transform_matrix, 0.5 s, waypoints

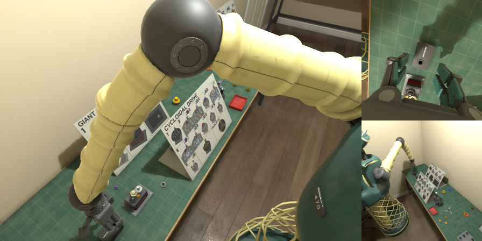R 764 42 100, 1 0 -100, 92 -39 1, 69. Base. Camera 468 231 880, 12 -66 -74, -98 -17 -1
matrix: 0.392 0.920 0.006 0.764 0.920 -0.392 0.000 0.042 0.003 0.006 -1.000 0.100; gripper: 0.069
base: 0.000 0.000 0.000

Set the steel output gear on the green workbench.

matrix: 0.404 0.915 0.003 0.720 0.915 -0.404 0.001 -0.062 0.002 0.002 -1.000 0.116
